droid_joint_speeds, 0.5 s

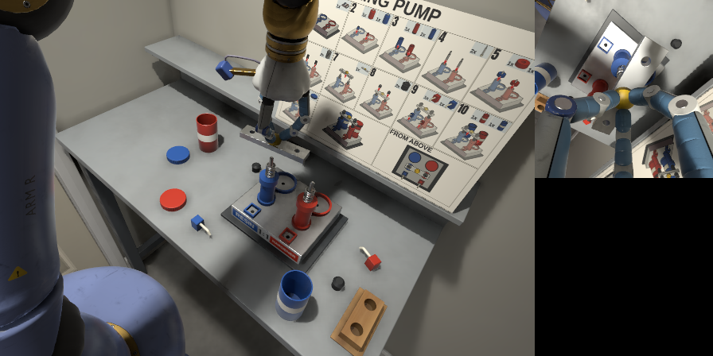R joints 0 15 -4 91 1 73 -6, 504 -24 235, 0 0 -100, 100 3 0, 14, tips 0 -14 144, 14 7 145, -14 7 144. Torso joints 530. Base. Camera 105 -231 589, 61 32 -73, 54 -84 8

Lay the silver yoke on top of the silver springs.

[0.10, -0.02, -0.09, 0.04, 0.02, -0.02, 0.07, 1.00, 0.000, 0.000, 0.000, 0.000, 0.000, 0.000, 0.000, 0.000, 0.000, 0.000, 0.000, 0.000, 0.000]
